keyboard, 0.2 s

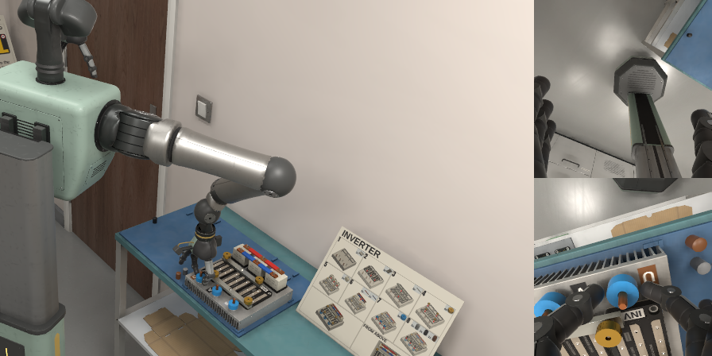R -43 1164 1422, 0 100 -1, -56 1 83, 34, tips 0 -27 145, 23 85 142, 0 24 146, -23 81 143. L -524 692 1795, 0 100 0, 94 0 -33, 126, tips 0 76 145, 23 -74 147, 0 -74 147, -23 -74 147. Base. Camera 1239, 7 49 87, 99 -14 0

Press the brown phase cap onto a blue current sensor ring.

R> index 0 5 -4 ring 0 8 -6
